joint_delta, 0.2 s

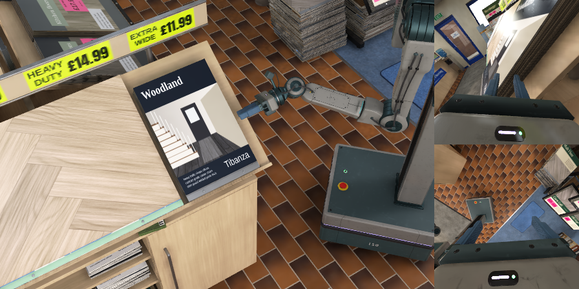R joints 27 108 110 116 -110 20, 353 -531 1421, 0 0 -100, 0 -100 0, 110. L joints -2 -3 105 -59 -45 -157, 594 345 986, 77 59 -22, 42 -74 -52, 31. Torso joints 880. Camera 265 1579 2372, 21 -60 -77, -96 -27 -5

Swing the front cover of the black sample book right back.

L508506486499502509500
